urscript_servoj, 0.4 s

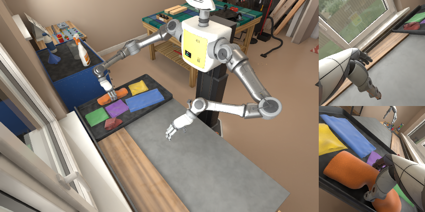R joints 44 50 -39 63 101 -81 -85, 652 -388 37, 0 0 -100, -4 100 0, 77, tips 11 4 134, 25 97 136, 7 98 135, -11 98 131. L joints 15 71 -42 134 17 -57 65, 538 306 152, 17 -3 -98, -97 16 -17, 98, tips 9 6 134, 25 -109 135, 7 -108 135, -11 -109 131. Torso joints 764. Base. Camera 952 810 1061, -37 -59 -72, -80 59 -7
servoj([0.7684, 0.8689, -0.6755, 1.0932, 1.7663, -1.4061, -1.4891]) # right
rq_move(66) # right
set_thumb([0.011, 0.004, 0.134]) # right
set_index([0.025, 0.097, 0.136]) # right
set_middle([0.007, 0.098, 0.135]) # right
set_ring([-0.011, 0.098, 0.131]) # right
servoj([0.2645, 1.2443, -0.7393, 2.3376, 0.2910, -0.9991, 1.1316]) # left
rq_move(13) # left
set_thumb([0.009, 0.006, 0.134]) # left
set_index([0.025, -0.109, 0.135]) # left
set_middle([0.007, -0.108, 0.135]) # left
set_ring([-0.011, -0.109, 0.131]) # left
set_torso([0.764])
set_base([0.000, 0.000, 0.0000])

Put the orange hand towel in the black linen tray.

servoj([0.7725, 0.9034, -0.6606, 1.1557, 1.7775, -1.4249, -1.4399]) # right
set_index([0.024, 0.097, 0.136]) # right
set_ring([-0.011, 0.098, 0.132]) # right
rq_move(12) # left
set_thumb([0.010, 0.006, 0.134]) # left
set_index([0.025, -0.109, 0.136]) # left
set_ring([-0.011, -0.110, 0.131]) # left
set_base([0.000, 0.000, -0.0001])
